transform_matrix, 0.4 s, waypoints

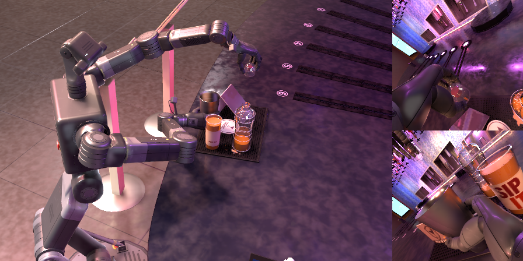R 554 148 1072, 76 62 -17, 64 -77 5, 65, tips 17 7 124, 21 88 125, 3 87 125, -13 86 122, -28 84 109. L 695 82 1300, 18 -1 -98, -98 6 -18, 39, tips 14 -20 124, 21 -74 126, 4 -75 126, -12 -67 122, -27 -69 109. Camera -56 -1394 2239, 27 75 -61, 95 -31 3
right matrix: 0.098 0.639 0.763 0.554 0.151 -0.767 0.623 0.148 0.984 0.054 -0.171 1.072; gripper: 0.065; thumb: 0.017 0.007 0.124; index: 0.021 0.088 0.125; middle: 0.003 0.087 0.125; ring: -0.013 0.086 0.122; little: -0.028 0.084 0.109
left matrix: -0.062 -0.982 0.180 0.695 -0.998 0.060 -0.014 0.082 0.003 -0.180 -0.984 1.300; gripper: 0.039; thumb: 0.014 -0.020 0.124; index: 0.021 -0.074 0.126; middle: 0.004 -0.075 0.126; ring: -0.012 -0.067 0.122; little: -0.027 -0.069 0.109

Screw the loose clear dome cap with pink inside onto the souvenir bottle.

right matrix: 0.098 0.640 0.762 0.553 0.152 -0.767 0.624 0.148 0.984 0.055 -0.172 1.071; gripper: 0.050; thumb: 0.019 0.053 0.113; index: 0.021 0.061 0.122; middle: 0.004 0.072 0.123; ring: -0.012 0.081 0.121; little: -0.028 0.081 0.109
left matrix: -0.062 -0.982 0.180 0.694 -0.998 0.060 -0.014 0.082 0.003 -0.180 -0.984 1.300; gripper: 0.025; thumb: 0.017 -0.058 0.110; index: 0.020 -0.049 0.118; middle: 0.004 -0.059 0.120
